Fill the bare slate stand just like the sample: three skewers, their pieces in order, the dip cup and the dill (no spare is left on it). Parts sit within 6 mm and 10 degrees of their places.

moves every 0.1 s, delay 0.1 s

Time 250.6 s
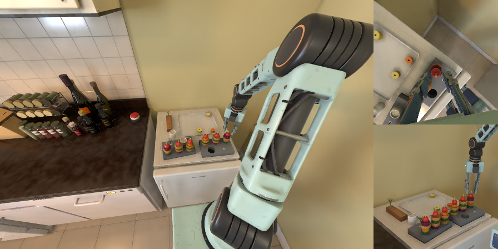C546 R565645376503600505586500450038e555520304

R472481505499496501500
R460490508499495500500
R451497510499493500523
R448503510499493501500
R449506509499493501500
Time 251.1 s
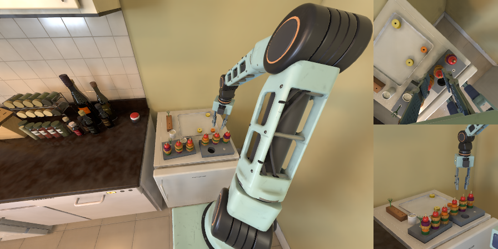C546 R543641380502600504591500459049e547519306

R450509509499492501500
R450511509499491501500
R449512510499491501500
R449513510499491500500
R451515509499492500500e485516521
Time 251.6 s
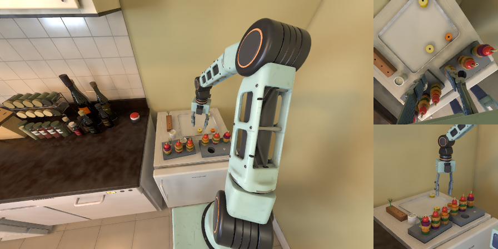C546 R515647385501600502597499474061e538525316

R451516509500492501500
R451517509500492501500
R451517509499492501500
R454518509499493501500
R458519508500494501500
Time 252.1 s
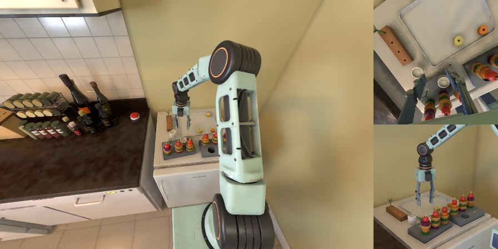C546 R486657390500600499599500490061e527536328

R465517506500495500500
R473515505500496500500
R483512504
R491508502
R497504501501500501500
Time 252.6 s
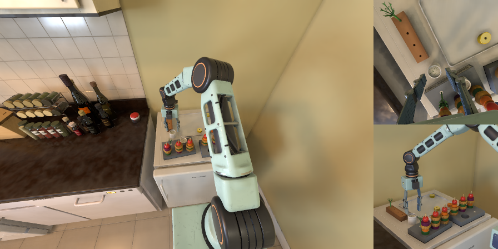C546 R476664392500600499600500495061e519544333

hold
hold
hold
R500502500
R500505500
